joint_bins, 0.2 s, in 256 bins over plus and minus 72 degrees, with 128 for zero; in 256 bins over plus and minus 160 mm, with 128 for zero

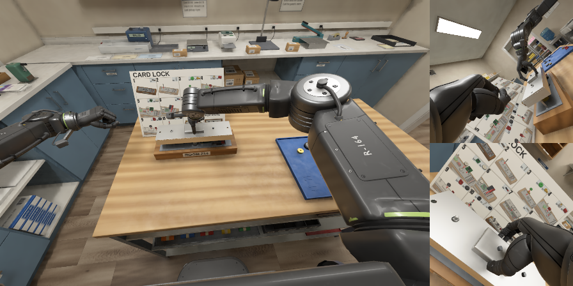R joints 98 10 -107 82 63 -65 81, 603 40 128, -1 2 -100, 100 2 -1, 44, tips 13 12 105, 20 68 105, 5 68 105, -9 36 47, -18 36 42. L joints 81 59 -97 57 -1 68 75, 598 321 170, 29 -62 -73, -24 69 -68, 0, tips 29 -54 85, 17 -35 54, 4 -34 54, -8 -32 49, -19 -32 46. Torso joints 779. Base. Head -5 48. Camera 135 -4 547, 66 -6 -75, -9 -100 0

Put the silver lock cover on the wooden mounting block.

128 128 128 128 128 128 128 94 128 128 128 128 128 128 128 128 128 128 128 128 128 128 128 128 128 128 128 128 128 128 0 128 128 128 128 128 128 128 128 128 128 128 128 128 128 128 128 128 128 128 128 128
